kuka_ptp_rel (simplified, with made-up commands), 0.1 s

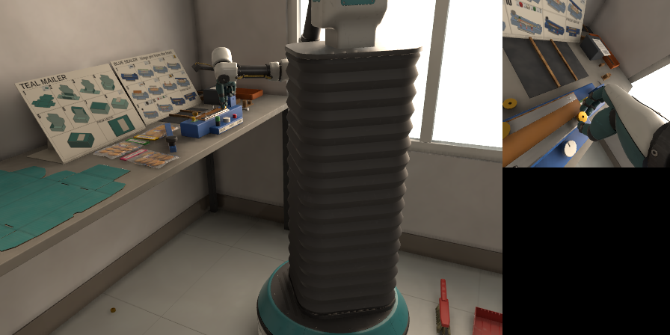R joints -2 19 95 -18 -98 95, 339 -446 868, 0 0 -100, -12 -99 0, 18, tips 14 30 124, 24 63 125, 6 63 125, -10 42 56, -22 42 51. Torso joints 459. Base. Camera 394 1232 1277, -9 -92 -38, -99 11 -5

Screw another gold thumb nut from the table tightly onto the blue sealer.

PTP_REL {A1 -4.06, A2 2.88, A3 3.11, A4 3.34, A5 6.78, A6 -6.80}
GRIP(29.7)
SET_thumb({thumb_x -0.2, thumb_y -2.1, thumb_z 0.1})
SET_index({index_x 0.4, index_y 1.9, index_z -0.1})
SET_middle({middle_x 0.0, middle_y 1.1, middle_z -0.1})
SET_ring({ring_x 0.1, ring_y -0.4, ring_z 2.0})
SET_little({little_x -0.2, little_y -0.5, little_z 1.5})
